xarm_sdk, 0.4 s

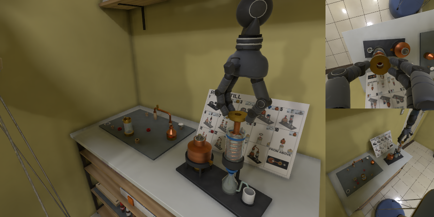R 592 -606 318, 1 2 -100, 28 96 2, 48, tips 0 -36 177, 15 35 178, -15 34 178. Base. Camera 102 -747 535, 68 62 -38, 65 -75 -5
arm.set_servo_cartesian([592.1, -606.1, 318.4, 178.8, 0.1, 163.6])
arm.set_gripper_position(268)
arm.move_thumb(0.0, -36.3, 176.5)
arm.move_index(15.2, 34.6, 177.8)
arm.move_middle(-15.2, 33.7, 177.7)
base.move(0.0, 0.0, 0.0)

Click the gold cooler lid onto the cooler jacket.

arm.set_servo_cartesian([592.1, -607.4, 314.2, 178.8, 0.1, 163.6])
arm.set_gripper_position(185)
arm.move_thumb(0.0, -21.9, 172.9)
arm.move_index(15.2, 23.0, 175.0)
arm.move_middle(-15.2, 23.0, 175.0)
